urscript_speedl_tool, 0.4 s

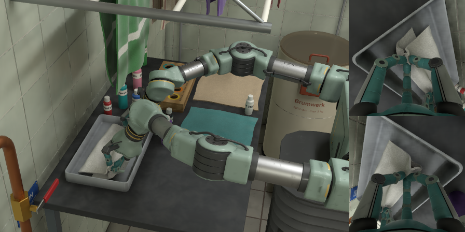R -118 990 1306, -42 90 10, 87 44 -22, 1, tips 0 -12 144, 5 5 142, -5 3 141. L -159 991 1139, -43 90 11, -87 -44 22, 4, tips 0 13 144, 8 -4 142, -8 -4 142. Base. Camera 1027, 2 57 82, 100 -3 0

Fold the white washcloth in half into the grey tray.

speedl(in_tool([0.001, 0.001, 0.003, -0.01, -0.01, 0.00]), a=5) # right
rq_move(218) # right
set_thumb([0.000, 0.000, 0.000]) # right
set_index([0.000, 0.000, 0.000]) # right
set_middle([0.000, 0.000, 0.000]) # right
speedl(in_tool([-0.001, -0.002, -0.002, 0.01, 0.01, 0.00]), a=5) # left
rq_move(219) # left
set_thumb([0.000, 0.000, 0.000]) # left
set_index([0.000, 0.000, 0.000]) # left
set_middle([0.000, 0.000, 0.000]) # left
set_base([0.000, 0.000, 0.000])
